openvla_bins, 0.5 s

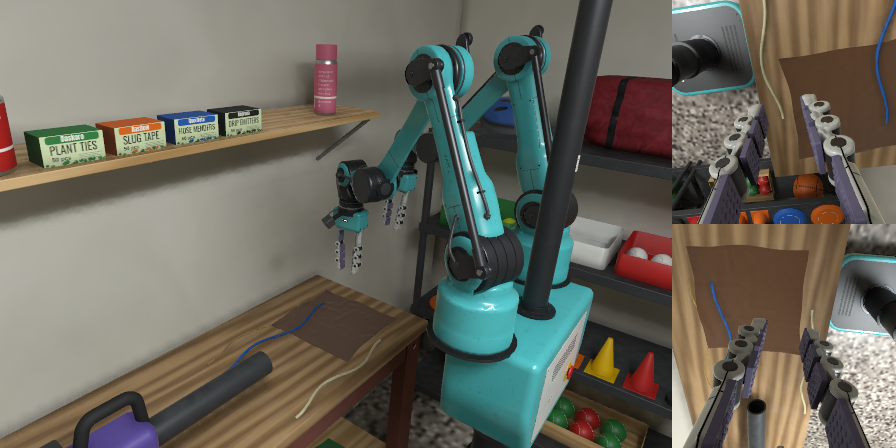R 174 -8 1547, -15 92 37, 67 36 -64, 32. L 33 110 1359, -4 93 37, -82 -24 51, 32. Camera 1800, 3 -93 -37

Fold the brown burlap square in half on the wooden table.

135 161 144 130 106 104 70 138 128 148 128 132 129 71
